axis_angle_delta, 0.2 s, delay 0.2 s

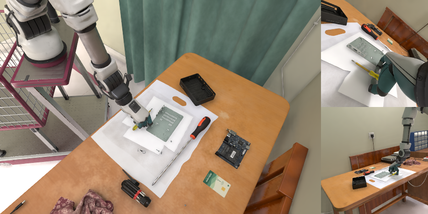R 666 -431 1, 0 0 -100, 76 -65 0, 9, tips 18 29 106, 18 64 107, 6 43 69, -10 40 62. Camera 665 -854 692, 11 58 -81, 99 -12 5

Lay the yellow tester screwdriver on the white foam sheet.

position: 0.1 -0.1 0.5; gripper: 1.6; thumb: -0.1 -0.4 0.0; index: -0.1 0.5 0.0; middle: 0.0 0.1 0.5; ring: 0.0 0.0 0.4
